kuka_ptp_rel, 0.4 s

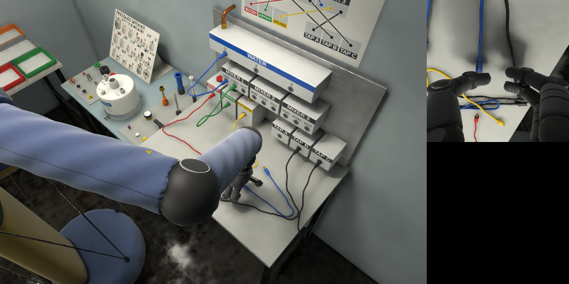R joints 81 61 -119 90 -51 0 -75, 660 -540 843, -2 9 -100, -97 -24 0, 25, tips 0 -24 158, 15 22 160, -15 23 160. Torso joints 926. Base. Camera 254 -969 1961, 35 49 -80, 76 -64 -6

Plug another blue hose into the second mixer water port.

PTP_REL {A1 -1.30, A2 -2.22, A3 1.60, A4 -4.54, A5 0.06, A6 1.28, A7 4.21}
GRIP(24.9)
